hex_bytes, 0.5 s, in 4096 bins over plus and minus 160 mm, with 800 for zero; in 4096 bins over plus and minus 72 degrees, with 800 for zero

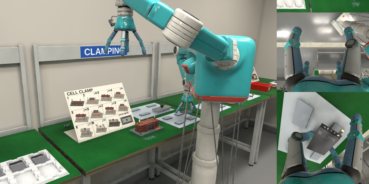R 354 554 1594, 0 100 0, 46 0 -89, 58, tips 0 -36 123, 86 0 117, 0 36 123, -88 0 115. L -50 77 908, 0 100 0, 7 0 100, 126, tips 0 73 123, 73 0 123, 0 -73 123, -73 0 123. Base. Camera 614, 0 25 97, 100 -2 0

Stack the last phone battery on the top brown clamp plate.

3966E769F800800800A7E800800800800800800800800800800800800800800800800800800000800800800800800800800800800800800800800800800
